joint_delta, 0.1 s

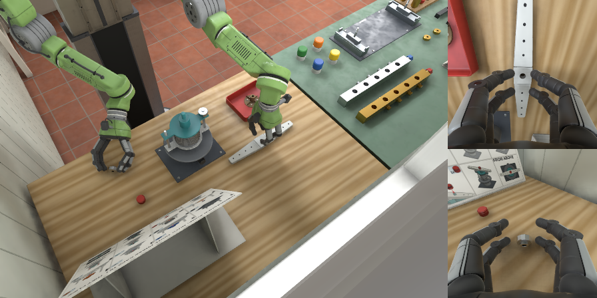R joints -28 -39 37 77 92 76 -17, 437 -242 34, 68 -57 -46, -65 -76 0, 44, tips 19 -30 146, 18 30 147, -18 31 147, -18 -30 147. L joints 2 29 26 34 146 107 -36, 623 216 52, 0 0 -100, 100 0 0, 26, tips 18 21 147, 18 -21 147, -18 -21 147, -18 20 147. Torso joints 841. Base. Camera 1019 -218 901, -43 30 -85, 58 82 0

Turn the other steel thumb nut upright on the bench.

R558472552531637477377501t500501500i500500500m500501500r500499500 Lt500500500i500500500m500500500r500500500 B500500500
